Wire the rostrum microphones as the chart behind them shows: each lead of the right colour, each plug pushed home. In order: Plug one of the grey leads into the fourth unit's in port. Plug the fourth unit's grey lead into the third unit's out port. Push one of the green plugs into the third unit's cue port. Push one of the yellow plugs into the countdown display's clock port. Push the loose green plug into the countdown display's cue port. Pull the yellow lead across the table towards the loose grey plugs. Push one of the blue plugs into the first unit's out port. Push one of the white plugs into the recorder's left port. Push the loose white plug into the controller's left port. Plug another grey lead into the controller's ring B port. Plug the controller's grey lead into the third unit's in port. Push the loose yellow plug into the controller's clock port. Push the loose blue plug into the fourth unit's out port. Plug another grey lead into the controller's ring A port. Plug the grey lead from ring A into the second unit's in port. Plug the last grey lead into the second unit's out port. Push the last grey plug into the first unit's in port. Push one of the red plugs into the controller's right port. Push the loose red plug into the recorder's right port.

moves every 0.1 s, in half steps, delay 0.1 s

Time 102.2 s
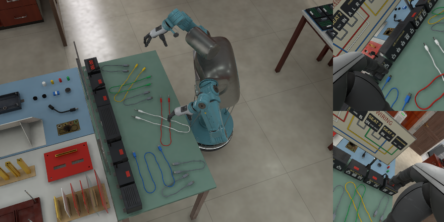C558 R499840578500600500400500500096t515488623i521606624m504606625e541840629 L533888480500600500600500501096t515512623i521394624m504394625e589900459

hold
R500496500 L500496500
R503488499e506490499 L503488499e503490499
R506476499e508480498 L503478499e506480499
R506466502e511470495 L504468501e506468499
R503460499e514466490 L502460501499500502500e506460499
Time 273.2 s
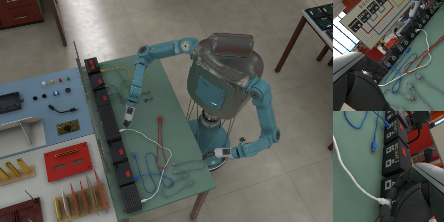C558 R454935501473596502482497402007t518531606i518563608m507544573e484879594 L579908427471596501596529497096t515512623i521394624m504394625e666902462

hold
Rt500497505i499503505m499500504
Rt500486514i498517515m499503521
Rt501470518i500532517m497524543
Rt500466513i502533511m497548545
Rt499471503i505525501m499558529
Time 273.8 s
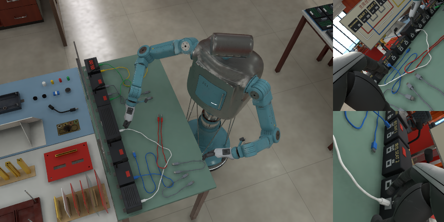C558 R454935501473596502482497402059t518505625i517594626m504564616e484879594 L579908427471596501596529497096t515512623i521394624m504394625e666902462

Rt497483498
Rm501521501
Ri501504499
R502500501500502500500t499507501i500501500m500498500
R508498510501522498500t500513502i500495500m500490500
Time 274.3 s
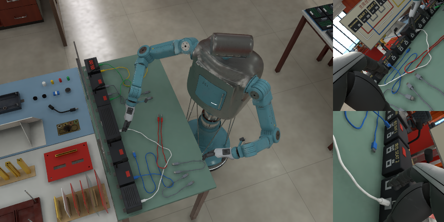C558 R454935501473596502482497402096t515489623i521603625m504605626e484879594 L579908427471596501596529497096t515512623i521394624m504394625e666902462

R515496520499544497500t500515501i500489500m500489499
R518494524498554496500t500512500i500489500m500489500
R515494525498558496500t500510500i500490500m500488500
R510496521498558496500t499511500i500489500m500488500
R504496519498558496500t500514500i500489500m500488500e510522482
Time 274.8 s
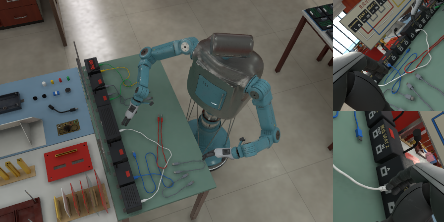C558 R458934507480597511439497421063t515509625i521586626m504587625e488885594 L579908427471596501596529497096t515512623i521394624m504394625e666902462

R500496517498558496500i500490500m500488500
R499496516498556496500t500510500i500489500m500488500
R497494515497556498500t500509500i500488500m500488500
R494494515497556498500t500504499i500496499m500498499
R493496514497558498500t500499500i500498500m500499500
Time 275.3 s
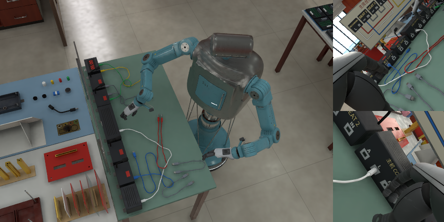C558 R457932512491598516407498463031t515524625i521570626m504570625e491891587 L579908427471596501596529497096t515512623i521394624m504394625e666902461

R489496512496558499500t500502500i500497500m500497500
R489496512497556501500t500509499i500492499m500495500
R488494511497556501500t500501500i500498500m500499500e507508458
R488494511496556499500t500504499i500497499m500498499e505504457
R485494511496556499500t500498500i500502500m500499500e505504457
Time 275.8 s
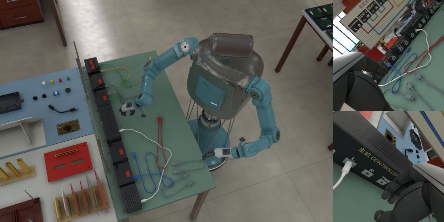C558 R455931515500599513401498515026t515527624i521566625m504568625e494894576 L579908427471596501596529497096t515512623i521394624m504394625e666902461

R486498510497548501500m500499500
R488496504498540503500e486486474
R492496502498534503500e448440491
R491496506499524502500e444432503
R494498508500512500500e471462504
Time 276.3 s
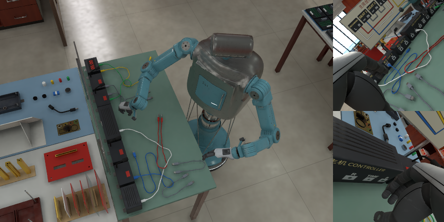C558 R452930517503599510413497549026t515527624i521567625m504567625e487886571 L579908427471596501596529497096t515512623i521394624m504394625e666902461

hold
hold
R500500500
B500503496
B501509486
B501517474
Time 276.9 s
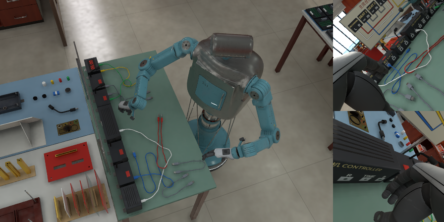C558 R452930518503599510414498551026t515527624i521567625m504567625e488885572 L579908427471596501595529496096t515512623i521394624m504394625e665902459

B501524462
B502530452
B503536443
B504541435
B504544430
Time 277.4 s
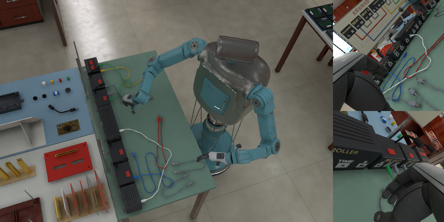C558 R460930533505599509424498565026t515527624i521567625m504567625e506885581 L568908421471596506593529479096t515512623i521394624m504394625e658902435

B504546427
B505547426
B505546426
B505544429
B504541434
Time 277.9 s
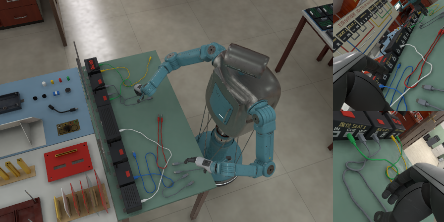C558 R478930553507599507446498584026t515527624i521567625m504567625e536885586 L550908415474596514584529454096t515512623i521394624m504394625e640902403

B503537441
B502531450
B502525460
B501518471
B500510483
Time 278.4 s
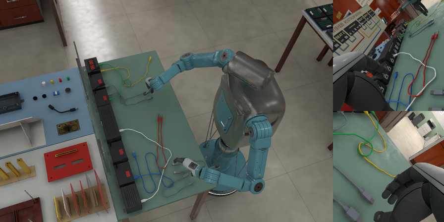C558 R493930564509599506463498593026t515527624i521567625m504567625e554885585 L536908414478596519573529438096t515512623i521394624m504394625e624902387

hold
hold
hold
hold
hold
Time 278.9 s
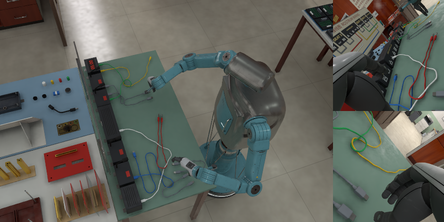C558 R494930565509599506465498594026t515527624i521567625m504567625e555885585 L535908414478596520572529437096t515512623i521394624m504394625e624902386

hold
R474508521
R447516539500502500500
R438520545
R447518539
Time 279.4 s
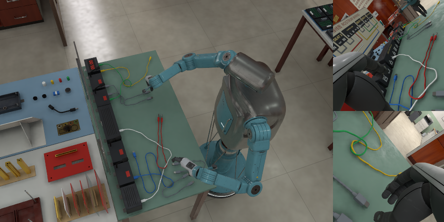C558 R487932570509599506466498594026t515527624i521567625m504567625e553883583 L535908414478596520572529437096t515512623i521394624m504394625e624902386

R469510525500500500500
hold
hold
R500500500
R500504500
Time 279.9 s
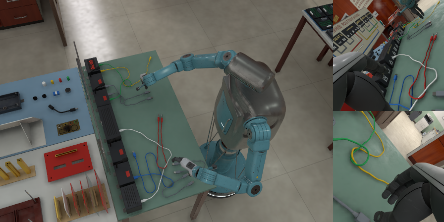C558 R482934575509599506466498594026t515527624i521567625m504567625e551882582 L535908414478596520572529437096t515512623i521394624m504394625e624902386

R502526494500498500500
R505548486500496500500
R505558486500496500500
R503556488499496502500
R503546495
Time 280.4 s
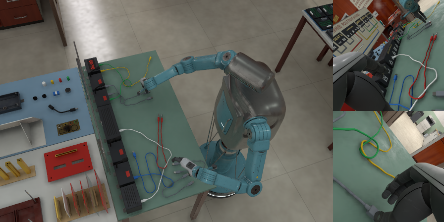C558 R482945572509599505463498593026t515527624i521567625m504567625e552886578 L535908414478596520572529437096t515512623i521394624m504394625e624902386

R501532498
R500516500
hold
Rt500501500i500499500m500498500
Rt500503500i500497500m500496500
Rm500496500
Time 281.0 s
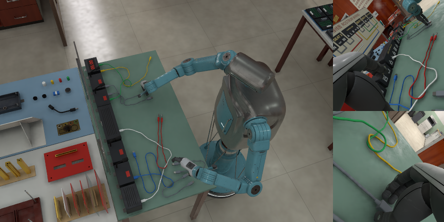C558 R482949572509599505463498593025t515527624i521567625m504566625e553888577 L535908414478596520572529437096t515512623i521394624m504394625e624902386

Ri500497500m500496500
Rt500504500i500497500m500496500
Ri500497500m500496500
Rt500504500i500496500m500496500
Rt501505500i500496500m500495500
